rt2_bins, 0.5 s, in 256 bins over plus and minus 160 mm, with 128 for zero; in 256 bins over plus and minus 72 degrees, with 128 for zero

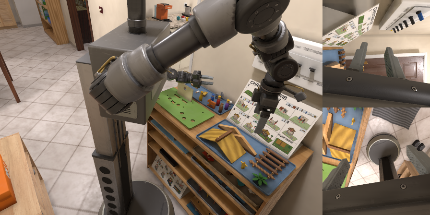R 517 -59 410, 0 0 -100, -11 -99 0, 110. L 361 540 224, 97 -19 14, -17 -16 97, 34. Base. Camera 295 -686 862, -17 79 -59, 97 24 4

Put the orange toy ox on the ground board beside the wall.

0 128 128 128 128 128 128 0 172 124 113 144 145 81 177 128 128 128
